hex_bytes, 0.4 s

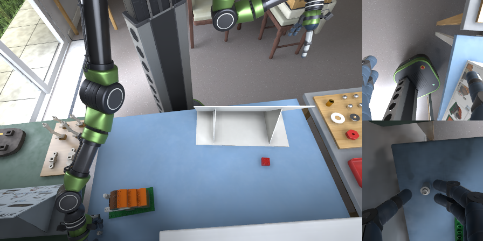R -412 829 3, 1 99 -13, -8 13 99, 31, tips 0 -24 145, 12 23 146, -12 24 146. L 463 622 737, 0 100 0, 4 0 -100, 126, tips 0 75 145, 12 -74 147, -12 -74 147. Base. Camera 863, -9 86 51, 99 10 0

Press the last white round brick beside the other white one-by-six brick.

80881287C800800800C13800800800800800800800800800800800800800800800000800800800800800800800800800800800800
